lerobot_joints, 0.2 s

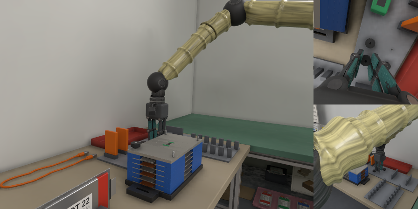R joints 107 26 35 85 -64 -47 -32, 825 -218 879, -1 0 -100, 96 -29 -1, 24. Torso joints 774. Base. Camera 596 612 1130, 27 -96 -13, -96 -27 3
{"j1.pos": 106.7, "j2.pos": 25.9, "j3.pos": 35.1, "j4.pos": 85.4, "j5.pos": -64.1, "j6.pos": -46.9, "j7.pos": -31.8, "grip.pos": 21, "t1.pos": 773.5, "forward.pos": 0.0, "left.pos": 0.0, "turn_left.pos": 0.0}

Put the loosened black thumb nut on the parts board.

{"j1.pos": 106.7, "j2.pos": 26.2, "j3.pos": 34.9, "j4.pos": 85.6, "j5.pos": -64.2, "j6.pos": -46.7, "j7.pos": -32.0, "grip.pos": 17, "t1.pos": 773.5, "forward.pos": 0.0, "left.pos": 0.0, "turn_left.pos": 0.0}
